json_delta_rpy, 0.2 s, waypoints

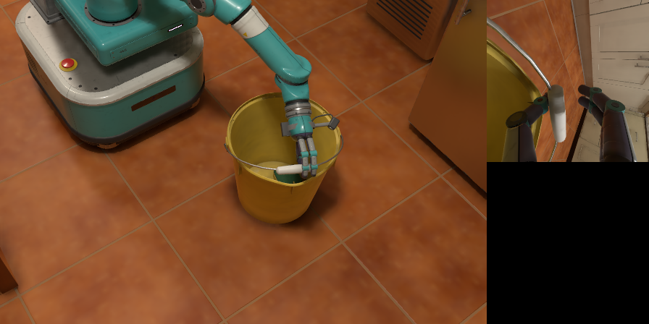R 727 118 313, 79 -38 -48, 43 -21 88, 33, tips 0 -26 122, 10 21 123, -10 21 123. Camera 1228 -474 1417, -45 36 -82, 58 81 4

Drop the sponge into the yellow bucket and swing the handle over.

{"arm": {"position": {"x": 1.5, "y": -1.4, "z": -3.0}, "rotation": {"roll": -0.4, "pitch": -0.4, "yaw": 0.0}, "grip": 0.41, "thumb": {"thumb_x": 0.0, "thumb_y": -6.2, "thumb_z": -1.0}, "index": {"index_x": 0.0, "index_y": 5.1, "index_z": 0.0}, "middle": {"middle_x": 0.0, "middle_y": 5.1, "middle_z": 0.0}}}
